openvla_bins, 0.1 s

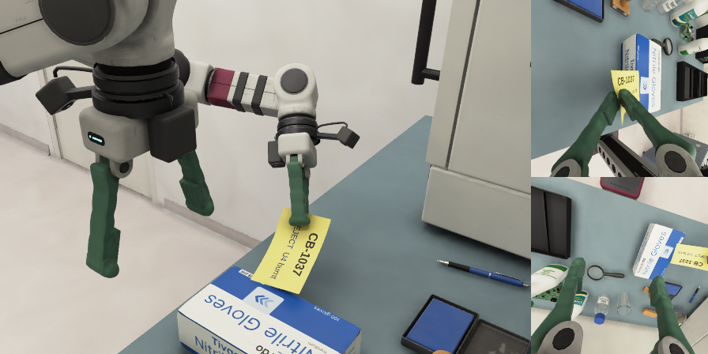R -99 46 475, 0 87 49, 60 -39 70, 100. L 52 62 796, 2 97 -25, -23 -24 -94, 1. Camera 1460, 0 -87 -49

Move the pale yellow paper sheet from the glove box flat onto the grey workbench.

128 128 128 128 128 128 255 130 130 140 128 127 127 0
